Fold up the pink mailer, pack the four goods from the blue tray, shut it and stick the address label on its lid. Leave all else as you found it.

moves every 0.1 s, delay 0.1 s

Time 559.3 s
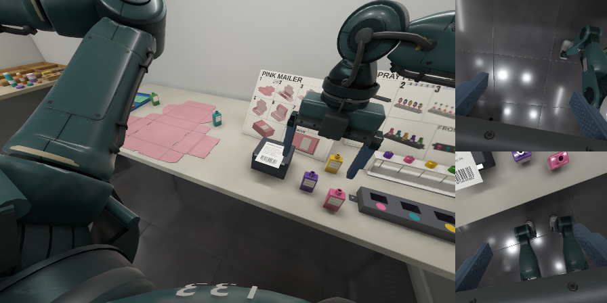C539 R545564317500600500585500447110e596517262 L399551303500600500585500447110e467507333 E532539

hold
R500498500 L500498500
R500494500e500494500 L500494500e500494500
R500487500e500487500 L500488500e500487500
R500482500e500481500 L500482500e500481500
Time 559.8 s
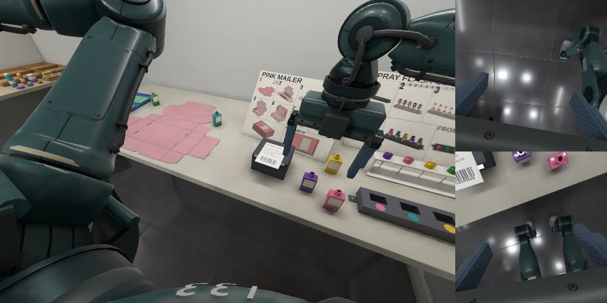C539 R545564317500600500585500447110e596517262 L399551303500600500585500447110e467507333 E532539

R500477500e500478500 L500477500e500478500
R500472500e499476500 L500472500e500476499
R500475500e499477500 L500475500e500478499
R500479500e500479500 L500479500e500479500
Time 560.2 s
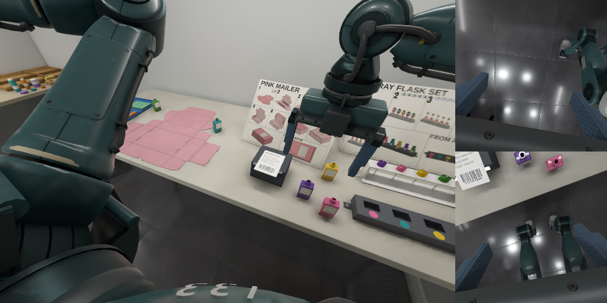C539 R545562317500600500585500447110e596518262 L399549303500600500585500447110e467508333 E532539

R500481500e500480500 L500480500e500479500
R500480500e500480500 L500480500e500480500
R500481500e500480500 L500481500e500481500
R500480500e500480500 L500481500e500481500
